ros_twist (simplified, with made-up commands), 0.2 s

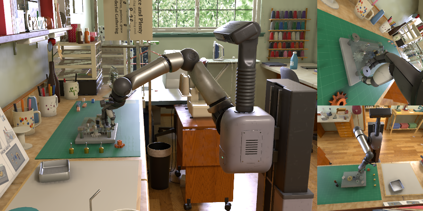R 540 -204 69, 0 0 -100, 53 -85 0, 26, tips 7 18 104, 20 57 105, 6 57 105, -8 36 47. Base. Camera 428 1219 496, -6 -97 -23, -100 6 0

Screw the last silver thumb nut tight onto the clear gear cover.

twist: {linear: {x: 0.000, y: 0.000, z: 0.000}, angular: {x: 0.00, y: 0.00, z: 0.00}}
gripper: {position: 0.033}
thumb: {thumb_x: 0.018, thumb_y: -0.003, thumb_z: 0.000}
index: {index_x: 0.000, index_y: 0.019, index_z: 0.000}
middle: {middle_x: 0.000, middle_y: 0.014, middle_z: 0.000}
ring: {ring_x: 0.000, ring_y: -0.006, ring_z: 0.023}
cmd_vel: {linear: {x: 0.000, y: 0.000}, angular: {z: 0.00}}
